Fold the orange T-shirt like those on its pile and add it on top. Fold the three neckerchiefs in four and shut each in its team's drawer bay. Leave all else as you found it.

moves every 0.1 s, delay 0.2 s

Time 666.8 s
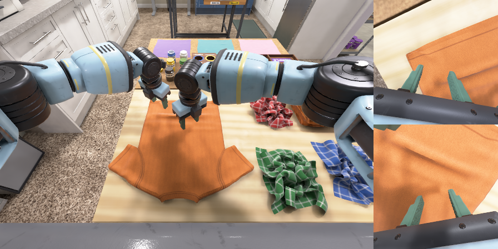C553 R501618338501600503583497556053e567545301 L471618367503598519584508446053e422546298 E500553

R470501472499514501495e479498499 L508501500501486497495
R468500470499514500500e478499498 L508500500501486497500
R466499468500514500494e475500498 L508500500502486498494
R465500467500514501500e473502497 L508500500502486498500
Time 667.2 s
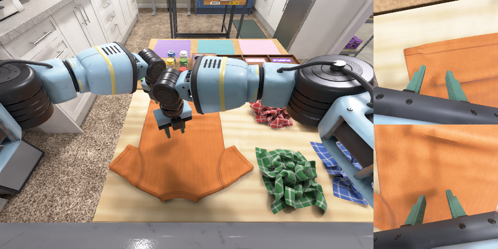C553 R486618325501600502594499534043e556545301 L475619367502597522595505468043e424547299 E500553

R463499467499514501495e470502495 L509498501502486497495
R461500466499515501500e467502493 L509499500501486497500
R462500465499514501500e467503491 L509501499501486498500
R473499475500510501500e476501493 L506500500501490498500
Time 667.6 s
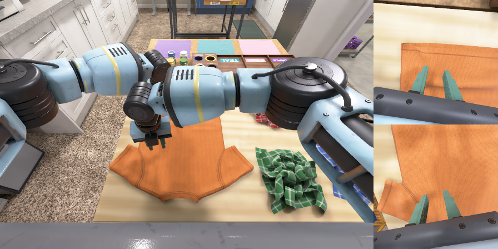C553 R471618310501600500599499513032e543545299 L479618367501597525599502490032e427546299 E500553

R489500490
L500501500
hold
hold
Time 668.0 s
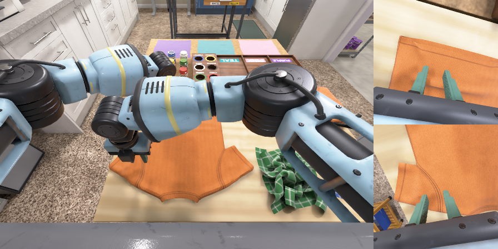C553 R462618301500600500600500501032e537546297 L481619367500597526600500501032e428546300 E500553

L500500500 B500503500
B502510500
B505518500
L498501501500500500500 B507524500
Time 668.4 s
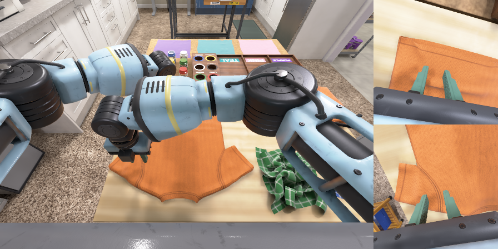C553 R461617301500600500600500501032e536546297 L481618367500597526600500501032e427546300 E500553

B508528500
B508529501
B507527501
B506522500
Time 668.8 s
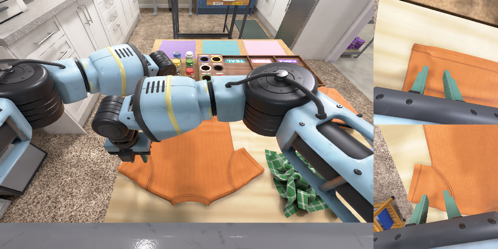C553 R462618301500600500600500501032e537546297 L481618367500597526600500501032e428546299 E500553

B504515500
hold
hold
R502500499500500500500
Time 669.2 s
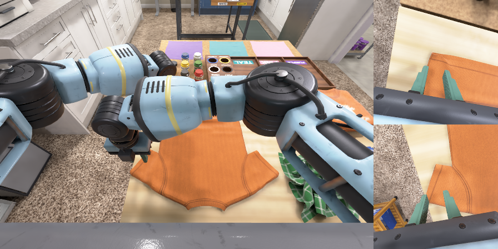C553 R462618301500600500600500501032e538546297 L481618367500597526600500501032e429546299 E500553

hold
hold
L499500500
hold
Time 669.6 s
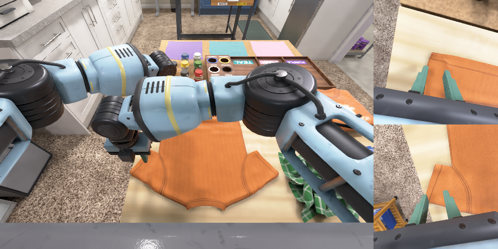C553 R462618301500600500600500501032e537546297 L481618367500597526600500501032e428546300 E500553

hold
hold
R500507500 L500505502
R500513500 L501511504
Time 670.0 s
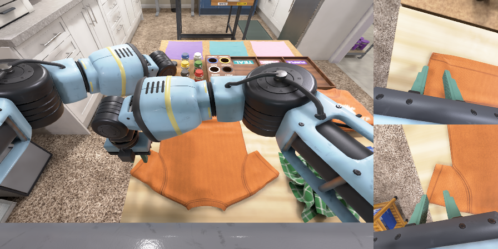C553 R462618301500600500600500501032e537546297 L481618367500597526600500501032e428546300 E500553

R499514500 L502513505
R499512500 L502511504
R499511499 L500511502
R499511499 L500511501
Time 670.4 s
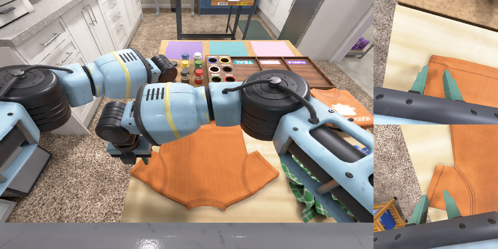C553 R461623301500600500600500501032e536549296 L481622368500597526600500501032e431549300 E500553

R500510500 L499510501
R500509501 L499509500
R500507501 L499507500
R500505500 L500505499
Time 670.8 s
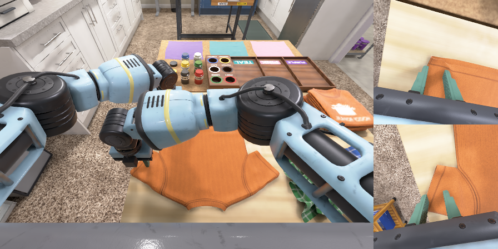C553 R461628301500600500600500501032e535552296 L481628369500597526600500501032e432553299 E500553

L500504499
hold
R500503501499500500496 L500504499499500500496
hold
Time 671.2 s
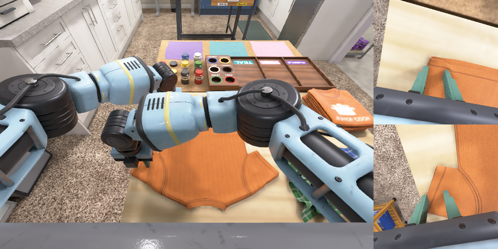C553 R461628301500600500600500501032e535553296 L481628369500596526600500501032e432553300 E500553

R501503500500500500497
L500504499500500501497
hold
hold
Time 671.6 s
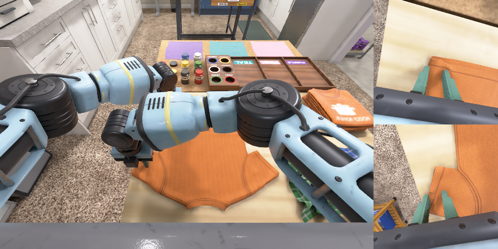C553 R461628301499600500600501501026e536553296 L481628369500596526600500501025e432553300 E500553

R501503501500500499497 L500504499499501500497
hold
R502503501500500500496 L500503499499500500496
R503503501 L501503499
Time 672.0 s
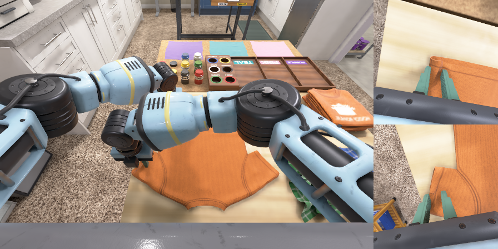C553 R461628301500600500600500501023e535553296 L481628369500596526600500501022e432553300 E500553

R503503501500501499495 L502504500500500500496
R503503501 L502504500
R504503501500500500495 L502504500500500500495
R505503500 L503504500
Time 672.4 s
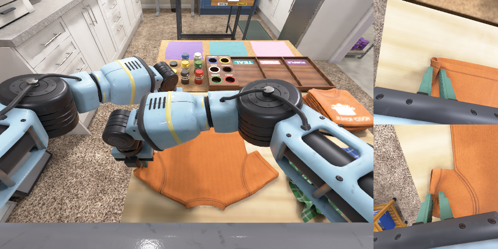C553 R462628302500600500600500500015e536553296 L482628369500596526600500501015e433553300 E500553

R505503500500500499497 L503504499499500500497
R505503500 L504504499
R505503501 L504504499
R505503501 L505504499
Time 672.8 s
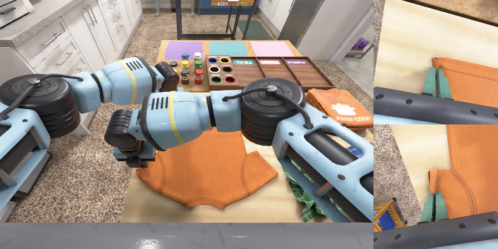C553 R463628301500600500600500501004e538553297 L483628369500597526600500501005e434553300 E500553

R505503501 L505504500
R504503501 L504504500
hold
hold
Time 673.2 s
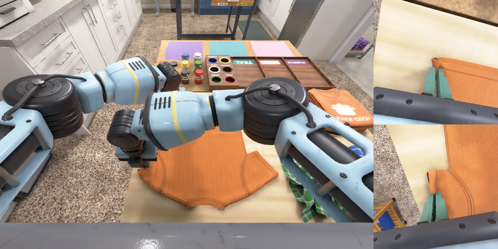C553 R465628301500600500600500501004e539553297 L485628369500597526600500501005e435554300 E500553

L500504499
hold
R502501501499500500500 L501503499500500501500
R504492501499500501500e507491503 L501500499501500502500
R506480500500500503495 L502496499501500502500
R508474500500500504500 L503493499502500502500
